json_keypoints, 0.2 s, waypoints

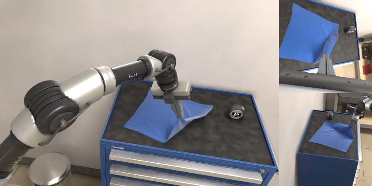R 556 465 1087, 35 22 -91, 93 -20 31, 2. Camera 473 -273 1721, -8 79 -60, 99 15 6
{"arm": {"points": [513.8, 438.5, 1196.2, 545.9, 467.3, 1083.7, 565.9, 462.9, 1090.3]}}

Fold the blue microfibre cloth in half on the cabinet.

{"arm": {"points": [454.4, 449.0, 1199.4, 492.7, 473.6, 1087.9, 511.0, 472.8, 1095.8]}}
